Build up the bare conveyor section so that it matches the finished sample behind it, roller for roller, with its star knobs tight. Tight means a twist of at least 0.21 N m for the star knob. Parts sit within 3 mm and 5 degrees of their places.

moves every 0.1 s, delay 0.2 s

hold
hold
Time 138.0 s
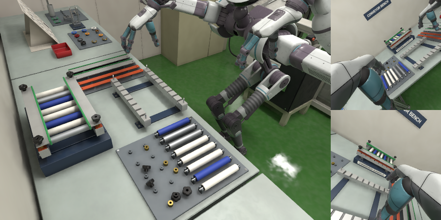C541 R471620492500600500409501459119t521486652i530630654m506630655e474596612 L576596425500600500591500542119t521514652i530370654m506370654e681619411

Li501500500m501500500
Li503500500m502500500
Li503500500m503500500
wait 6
Ri501500500m501500500
Ri503500500m502500500
Rm503500500
Ri502501500
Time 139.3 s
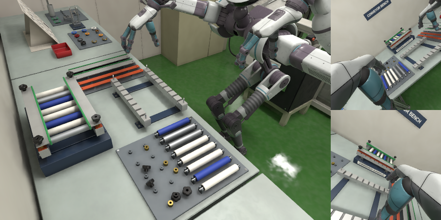C541 R471620492500600500409501459119t521486652i531629654m506630655e474596612 L576596425500600500591500542119t521514652i533371654m509370654e681619411

hold
Ri501500500
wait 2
R500498500 L500498500
R500494500e498508495 L501494500e501493501
R501487501e497510492 L501488501e503488501
R501483501e498506492 L501482501e503481501
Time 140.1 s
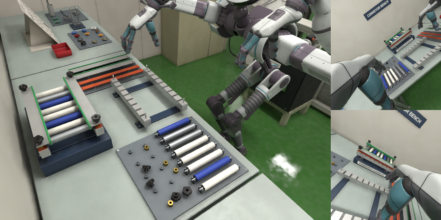C541 R471620492500600500409501459119t521486652i534630654m509630655e474596612 L576596425500600500591500542119t521514652i533371654m509370654e681619411

R501478500e500498492 L500479501e504476502
R500474500e501495491 L500474500e505470503
R500475500e502494492 L500474500e506472503
R500479500500500501500e502493494 L500479500500500501500e505477503
R500483500e502492495 L500483500i501500500e504481502
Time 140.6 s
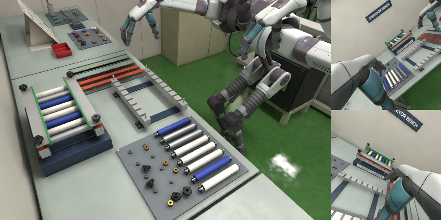C541 R471609492500600500409500458119t521486652i534630654m509630655e474598608 L576586425500600500591500542119t521514652i533371654m509370654e682608412

R500479499e502489495 L500479500e504477502
R500477500e503486495 L500477500e504474502
R500477501e503485496 L500477500e504472503
R500477501e503486496 L501477500e504474503
R500480500e502488496 L500480500e504478502
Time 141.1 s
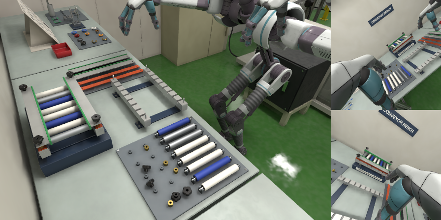C541 R471598492500600500409500458119t521486652i534630654m509630655e475592606 L576574425499600500591501542119t521514652i534371654m509370654e685595413

R500480499e503488496 L500480500e504477502
R500478499e503485496 L500478500e505474503
R500478500e503485496 L500478501e505474503
R500481501e503487497 L501481501e504478502
R500479501e503486497 L500479500e505476502
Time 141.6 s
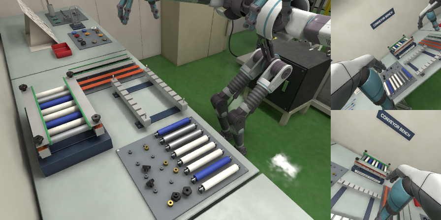C541 R471586492500600500409500458119t521486652i534630654m509630655e477585604 L576563425499600500591501542119t521514652i534371654m509370654e687581415

R500477500e504484496 L500477500e506472503
R500477500e505485495 L500476500e507469504
R500476500e505485495 L500476500e508469505
R500480500e505487496 L500479500e507472504
R500484500e506490496 L499483500e507474504
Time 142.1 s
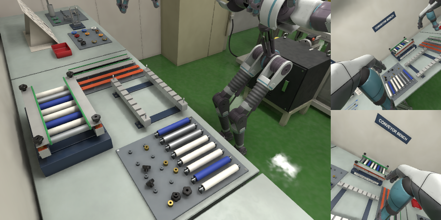C541 R471575492500600500409500458119t521486652i534630654m509630655e479578602 L577552425499600500591501542119t521514652i534371654m509370654e690567416

R499487499e507491497 L499486499e507476503
R499492499e506497496 L498491499
R498500499500500499500e504506493 L498497499500500499500
Re501510494
hold
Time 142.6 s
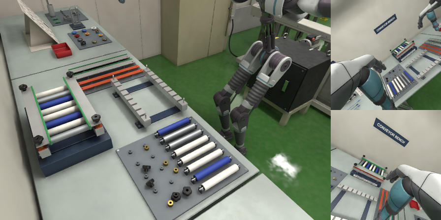C541 R471566492499600500409499458119t521486652i534630654m509630655e482572600 L576543425499600500591501542119t521514652i534371654m509370654e694554418

R500498500 L500498500
hold
hold
B505502503
B516508509
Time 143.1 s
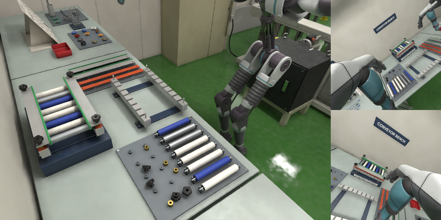C541 R471568491501600500409501458119t521486652i534630654m509630655e482575599 L576543425501600500591500542119t521514652i534371654m509370654e694552419

B531515517
B543521524
B551525529
B553527530
B550525527
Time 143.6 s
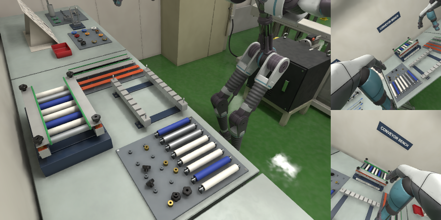C541 R468567477500600499411500454119t521486652i534630654m509630655e474575583 L576542415500600499589501546119t521514652i534371654m509370654e693552412

B540520522
B527513516
B512506508
hold
hold
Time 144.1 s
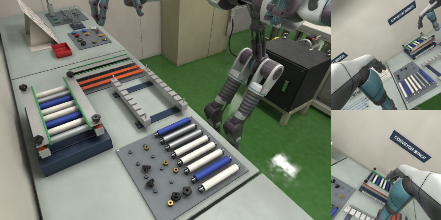C541 R461568439501600501415501447119t521486652i534630654m509630655e459575548 L574544386501600500584499554119t521514652i534371654m509370654e692552397

hold
hold
hold
hold
hold
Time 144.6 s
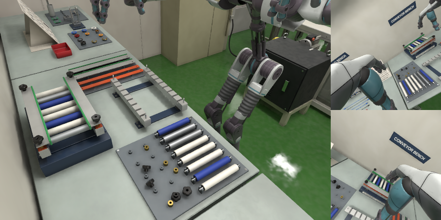C541 R462567440500600500416500446119t521486652i534630654m509630655e459575547 L575543388500600499584500554119t521514652i534371654m509370654e693552397

hold
hold
hold
hold
L500503497501501499500
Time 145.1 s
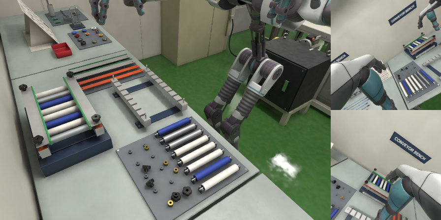C541 R462567440500600500416500446119t521486652i534630654m509630655e458575547 L575543388500600500584500554119t521514652i534371654m509370654e693552397

L500505496501503499500
L501509494502505498500e499506498
L502513491503507497500e500508498
L502517488503509497500e499509498
L501522485504511497500e499514497
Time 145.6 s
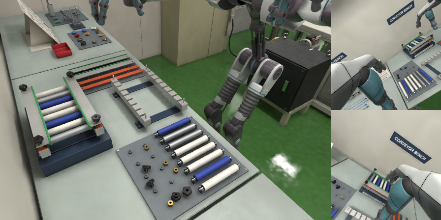C541 R462567439501600500416500446119t521486652i534630654m509630655e458575547 L575545386502600501586498551119t521514652i534371654m509370654e692554397

L500526483505513497500e497515496
L500530482505516497500e496518495
L499533482506518497500e494518494
L498536481506519498500e491519493
L496540481506521499500e491520493
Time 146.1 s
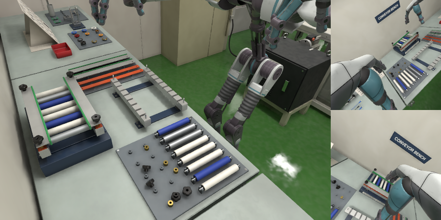C541 R462567439500600500416500446119t521486652i534630654m509630655e458575547 L576557378508599508595490531119t521514652i534371654m509370654e691561395

L493543482506522501500e491522493
L491545483506523503500e489521493
L490548484506523504500e487521492
L488548485506523505500e485519492
L485550487506524507500e481521491
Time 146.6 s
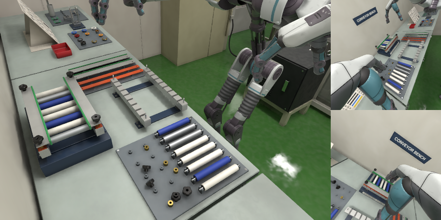C541 R462567439500600500416500446119t521486652i534630654m509630655e458575547 L574578369512598515599489492119t521514652i534371654m509370654e686572391

L482548489505523509500e481520492
L481549491504521510500e479521492
L481546493503520510500e480517493
L481544495503519510500e479514493
L481541496502517511500e481511494
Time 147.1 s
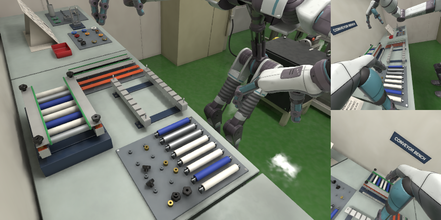C541 R462567439500600500416500446119t521486652i534630654m509630655e458575547 L567603362506598520588504453119t521514652i534371654m509370654e677583387

L481539498502515511500e480511494
L482535498501513510500e482508495
L483531499501512509500e481508495
L485527499500510509500e484506496
L487524500500508508500e487505497
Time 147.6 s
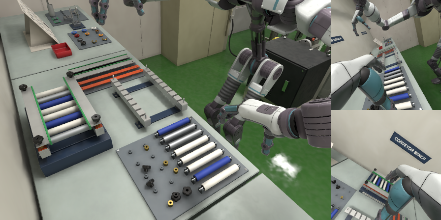C541 R462567439500600500416500446119t521486652i534630654m509630655e458575547 L557624360493597524568522430119t521514652i534371654m509370654e667589384

L490518499500507506500e490503498
L493514500500505505500e492502498
L494510500499504504500e495500499
L496506499
hold
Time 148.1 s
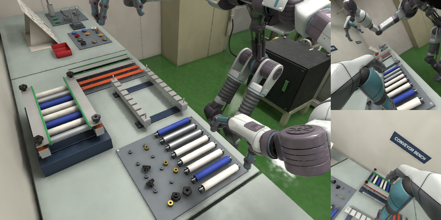C541 R462568439501600500416500446119t521486652i534630654m509630655e458575547 L550636360485595526554530421119t521514652i534371654m509370654e660592382

L500501500500500500500
hold
hold
R495509510500495500500t500502501i500494501m500497500e493498523 L500513501t500498501i500506501m500503500
R490520521500489500500t500506501i500491501m500494500e487496548 L500528501t500494501i500509501m500506500
R484529533499484500500t500509501i500489500m500491500e486504563 L500540502t500491501i500511500m500509500
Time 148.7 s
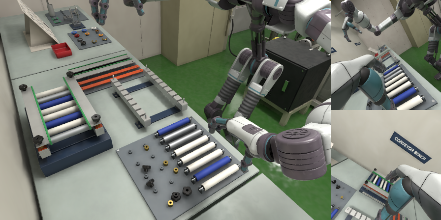C541 R462567439500600500416500446119t521486652i534630654m509630655e458575547 L549637359483595525552531420119t521514652i534371654m509370654e659592382

R481531537499482500500t500511501i500490500m500490500e490518563 L499542501t500489501i500510500m500510500
R480534539499481500500t500511501i500490500m500489500e494529560 L500542501500500500500t500489501i500510500m500511500
R482535538499481499500i500490500m500489500e498532558 L500538499i500510500m500511500
R482535537499481499500i500490500m500489500e501534555 L500531499i500510500m500511500
R482534538499481499500t500501498i500490500m500489500e505536550 L500524500t500499498i500510500m500511500
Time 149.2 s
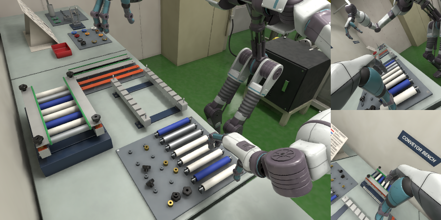C541 R454581454499600500433499426096t521499655i534613655m509617654e453580574 L549656360483595526552531420096t521501655i534387655m509383654e658597382

R481536539500480500500t500505499i500489500m500489500 L500517501t500495499i500511500m500511500
R481534539499480500500t500508499i500489500m500489500 L499510500t500492499i500511500m500511500
R481535538499481500500t500510500i500489500m500490500 L500506500t500490500i500511500m500511500
R482536538500481499500t500510500i500489500m500489500 Lt500490500i500511500m500511500
R482535537500481499500t500511500i500495500m500489500 Lt500489500i500511500m500510500
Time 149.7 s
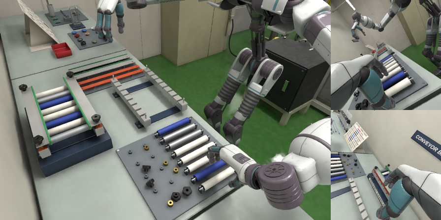C541 R445599473500600499462499407070t522507653i534596655m509600655e455596601 L549667360483595526552531420070t522493653i534404655m509401655e656601382

R481535537500481500500t500511500i500495500m500495500 Lt500489500i500505500m500510500
R481535537500481500500t500511500m500496500 Lt500489500i500504500m500505500
R481535538500481500500t500511500i500498500 Lt500489500i500502500m500505500
R482535537500481500500t500507499i499495499m500494499e512508526 Lt500489500
R482535537500481500500t500499500i500499500m500499500 Lt500493499i499505499m500506499
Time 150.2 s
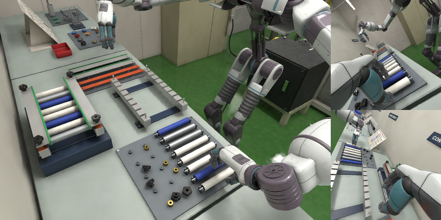C541 R435617493500600498496498400042t522524653i534585655m509587655e461605620 L549668360483595525552530420039t522476653i534417655m509416655e656601382

R482534537500481500500t500501500i500501500 Lt499500500i500501500m500501500
R482535537500481499500t500506499i500499499m500499499 Lt500499500i500499500m500499500
R481535537501481500500t501517496i499493498m500493497 Lt500494499i500501499m500501499
R482536535501482500500t500501500i500501500m500501500 Lt500498500i500499500m500499500
R485540530501484500500
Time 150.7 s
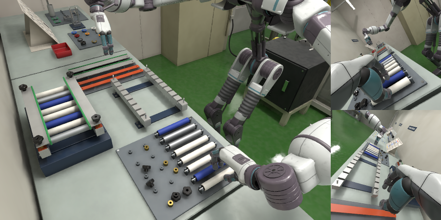C541 R426635512501600497530496405032t522531653i533583654m509584654e467610631 L549668360483595525552530420028t521468653i534420654m509420654e656601382

R488544524501487500500e504509501
R493545515501492500500e504510500
R496542507e504511499
R499537501501499500500
R500529499
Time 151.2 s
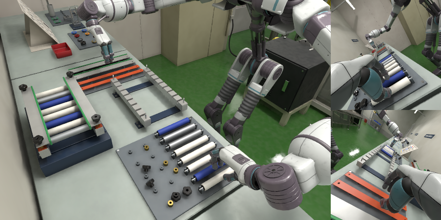C541 R418656526502600497553496415032t522532653i533584654m509585654e469615633 L549668360483595525552530420026t521465653i534419654m509419654e656601382

R501520499
R500513501
R499506501
R500502500
hold
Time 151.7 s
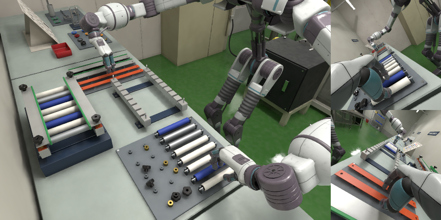C541 R418670526503600497554496416032t522532653i533584654m509585654e471620632 L549668360483595525552530420026t521465653i534419654m509419654e656601382

hold
hold
L502504496500499500500
L504508493500498500500
L503512495
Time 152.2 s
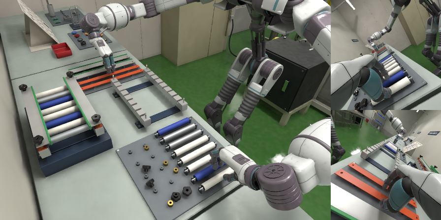C541 R418670526502600497554496416032t522532653i533584654m509585654e471620632 L549668359483595525552530420026t521465653i534419654m509419654e656601382

L500512500
L498512503
L498510502
L499506501
hold
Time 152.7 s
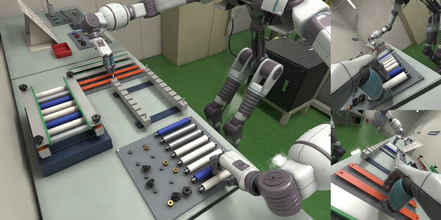C541 R418670526502600497554497416032t522532653i533584654m509585654e471620632 L550674358483595525553531421026t521465653i534419654m509419654e655603383

R500500500
Lt500497500i500503500m500503500
Lt500496500i500504500m500504500
Lt500496500i500505500m500505500
Lt500499500i500500499m501500500
L500500500t501491497i499504498m500504498
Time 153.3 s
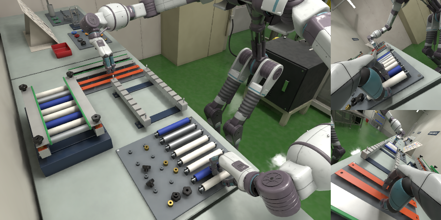C541 R418670526502600497554496416032t522532653i533584654m509585654e471620632 L550675359483595525553530421022t522464653i534422655m509422655e655604383

Lt502481494i499508497m499508496
Lt502475492i498511497m499511495
hold
Li498512497m499511496
Lm499512495
hold
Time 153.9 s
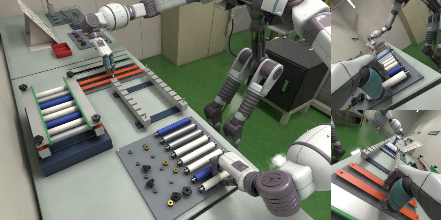C541 R418670526502600497554496416032t522532653i533584654m509585654e471620632 L550675359483595525553530421018t522461653i533422654m509422654e655604383

hold
L500493500
L500485500
L500475500
L500469501
L497460504e507484498
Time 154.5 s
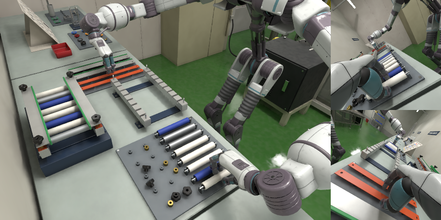C541 R418670526502600497554496416032t522532653i533584654m509585654e471620632 L549672358483595525553530421018t521461653i533423654m509422654e655603383

L494456511e507483498
L485465525e505488499
L477480538
L472493545
L471497546
